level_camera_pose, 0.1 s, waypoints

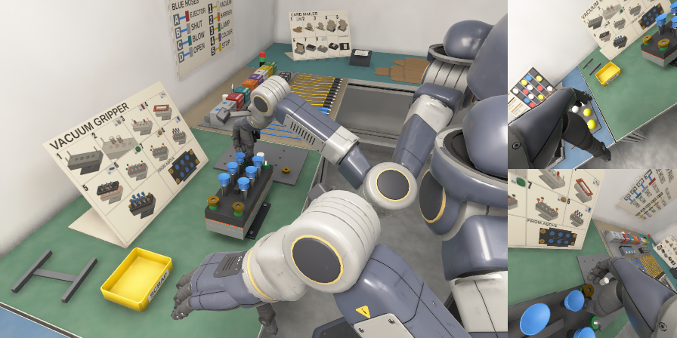R -23 470 747, 0 100 0, -42 0 91, 36, tips 15 21 125, 24 73 125, 6 72 126, -10 40 66, -22 39 60. L -30 411 248, 0 100 0, 92 0 -40, 96, tips 15 12 123, 21 -106 124, 4 -106 125, -13 -107 122, -28 -104 102. Base. Camera 1411, 0 57 82, 100 0 0
R494617437500600500458500591036t500500500i500500500m500500500r500500500l500500500 L493603312500600500592500460096t500500500i500500500m500500500r500500500l500500500 B500500500

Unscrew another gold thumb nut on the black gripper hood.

R494619436500600500457500590037t500499500i500500499m500501500 B501501500
